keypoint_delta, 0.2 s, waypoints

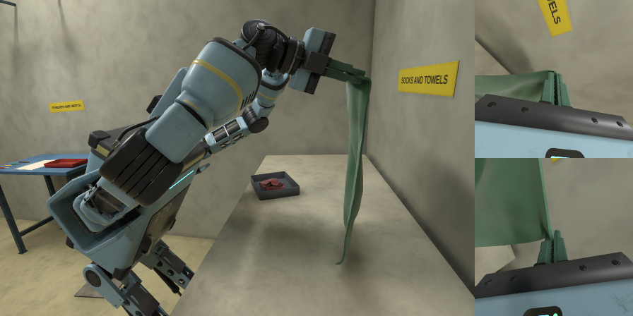R 238 -4 500, 94 35 -2, 35 -93 -10, 3. L 310 -24 751, 80 35 -49, -1 -81 -59, 3. Base. Camera 1326, -3 28 96, 100 9 0

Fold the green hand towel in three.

R457505506485525508487535508 L458515519486534504482526500 B500500500
